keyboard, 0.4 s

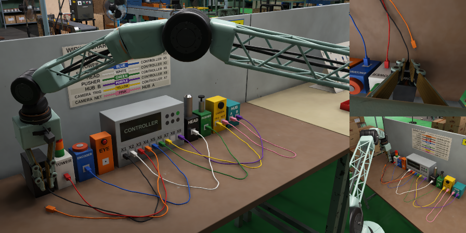R -436 616 987, -7 99 10, -80 1 -60, 15. Base. Camera 1540, -1 37 93, 100 2 0

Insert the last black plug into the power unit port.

> a2 w3 x15
